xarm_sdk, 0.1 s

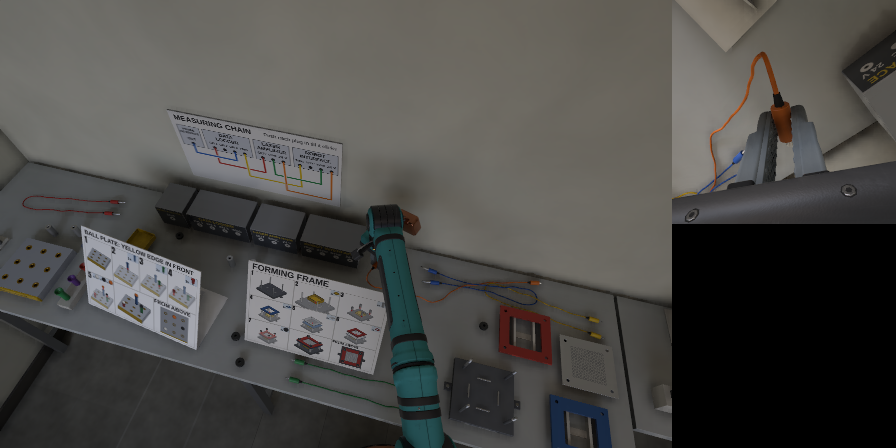R 722 37 206, 0 -1 -100, 70 72 -1, 14. Base. Camera 136 198 1268, 57 -3 -82, -4 -100 1
arm.set_servo_cartesian([722.4, 36.9, 205.7, -179.6, 0.5, 135.7])
arm.set_gripper_position(105)
base.move(0.0, 0.0, 0.0)

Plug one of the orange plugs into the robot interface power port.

arm.set_servo_cartesian([760.0, 92.6, 160.3, -180.2, 0.1, 150.7])
arm.set_gripper_position(2)
